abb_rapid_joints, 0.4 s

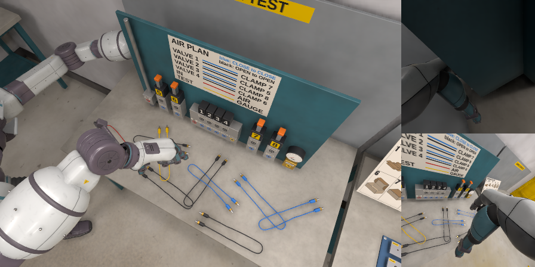R joints 12 135 46 88 111 -68 31, 799 -327 1218, 0 0 -100, 100 0 0, 83, tips 21 -14 152, 22 125 154, 8 54 93. L joints 118 44 -65 73 77 -74 -24, 949 318 848, 4 25 -97, -69 71 15, 119, tips 22 13 152, 30 -129 154, 6 -130 155. Torso joints 229. Base. Camera 834 -642 1949, 13 45 -88, 95 -32 -3
T_ROB_R: MoveAbsJ [12.0,134.7,46.1,87.6,110.8,-67.5,31.1], vmax, fine, tool0;
T_ROB_R: g_MoveTo 83.3;
T_ROB_R: Set_thumb [21.4,-13.8,151.9];
T_ROB_R: Set_index [21.9,125.4,154.1];
T_ROB_R: Set_middle [8.0,54.4,93.0];
T_ROB_L: MoveAbsJ [118.0,43.6,-64.9,73.3,77.5,-74.4,-24.0], vmax, fine, tool0;
T_ROB_L: g_MoveTo 119.0;
T_ROB_L: Set_thumb [21.8,13.4,152.0];
T_ROB_L: Set_index [29.8,-128.5,154.0];
T_ROB_L: Set_middle [5.7,-130.1,154.6];
Set_torso [229.4];
Set_base [0.0,0.0,0.0];

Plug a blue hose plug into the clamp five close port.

T_ROB_R: g_MoveTo 83.6;
T_ROB_R: Set_thumb [21.3,-13.4,152.0];
T_ROB_R: Set_index [21.8,129.5,152.5];
T_ROB_R: Set_middle [8.7,54.8,93.6];
T_ROB_L: MoveAbsJ [117.2,43.6,-64.7,73.0,77.5,-73.6,-24.3], vmax, fine, tool0;
T_ROB_L: Set_thumb [21.9,13.7,152.1];
T_ROB_L: Set_index [29.5,-129.4,153.8];
T_ROB_L: Set_middle [5.5,-130.0,154.4];
Set_base [0.0,-0.1,0.0];
